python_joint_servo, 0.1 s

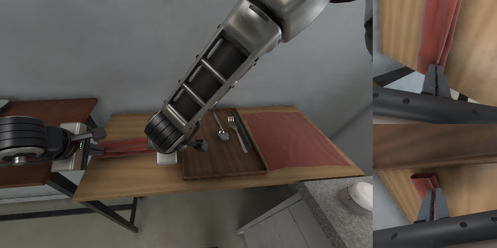R joints 126 -7 -131 117 -110 44 41, 385 37 34, 47 12 -88, -88 1 -47, 6. L joints 100 73 -115 138 -126 65 -17, 387 243 36, 47 -5 -88, -88 1 -47, 2. Torso joints 431. Base. Head -5 45. Camera 121 -7 397, 70 -6 -71, -9 -100 0
right.servo_j([2.205, -0.117, -2.289, 2.049, -1.913, 0.765, 0.711])
right.gripper.move(0.006)
left.servo_j([1.749, 1.271, -2.010, 2.408, -2.205, 1.127, -0.293])
left.gripper.move(0.002)
torso.move(0.431)
base.move(0.000, 0.000, 0.000)
head.move(-0.088, 0.785)

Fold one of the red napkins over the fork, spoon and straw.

right.servo_j([2.186, -0.105, -2.273, 2.056, -1.923, 0.793, 0.711])
right.gripper.move(0.004)
left.servo_j([1.747, 1.274, -2.011, 2.415, -2.211, 1.130, -0.289])
left.gripper.move(0.003)
torso.move(0.430)
